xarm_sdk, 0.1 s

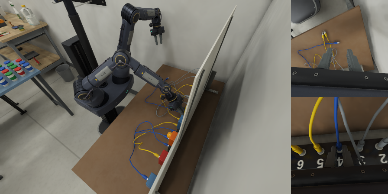R 661 69 888, 64 -1 -76, 1 100 0, 12. L 235 518 1083, 25 -14 -96, 50 86 0, 34. Base. Camera 753 -469 1652, -39 53 -76, 85 53 -6
right.set_servo_cartesian([660.8, 68.9, 887.7, -179.8, 40.2, 179.4])
right.set_gripper_position(96)
left.set_servo_cartesian([235.0, 518.4, 1083.2, 179.9, 16.8, 149.7])
left.set_gripper_position(266)
base.move(0.0, 0.0, 0.0)

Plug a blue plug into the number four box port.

right.set_servo_cartesian([659.0, 69.4, 887.8, -179.8, 39.9, 179.5])
right.set_gripper_position(0)
